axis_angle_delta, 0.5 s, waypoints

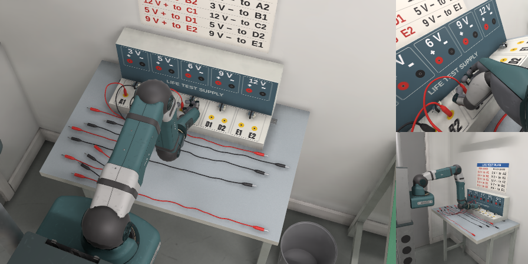R 678 62 80, 73 62 -29, 65 -76 0, 8, tips 19 31 107, 18 62 108, 7 44 65. Base. Camera -316 -374 1517, 52 20 -83, 36 -93 0

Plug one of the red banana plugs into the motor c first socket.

position: 0.2 0.1 -0.4; rotation: -0.98 0.19 -0.09 0.2; gripper: 0.0; thumb: -0.1 0.2 -0.1; index: 0.1 -0.9 -0.1; middle: 0.0 -0.1 0.9
base: 0.0 0.0 0.0
